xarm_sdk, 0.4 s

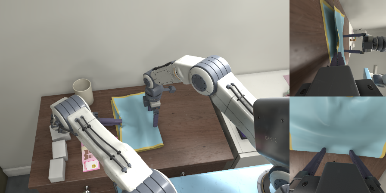R 741 90 13, 0 0 -100, 100 9 0, 79. L 726 242 23, 9 -94 -34, 3 -34 94, 2. Camera 75 224 942, 64 -9 -76, -15 -99 0
right.set_servo_cartesian([741.0, 90.3, 13.1, -180.0, 0.2, 95.2])
right.set_gripper_position(842)
left.set_servo_cartesian([726.2, 241.6, 22.8, 109.8, -0.1, 5.3])
left.set_gripper_position(16)

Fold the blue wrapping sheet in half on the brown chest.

right.set_servo_cartesian([740.5, 90.3, 10.1, -179.9, 0.2, 95.2])
right.set_gripper_position(843)
left.set_servo_cartesian([726.0, 241.3, 25.0, 109.8, 0.0, 5.3])
left.set_gripper_position(0)
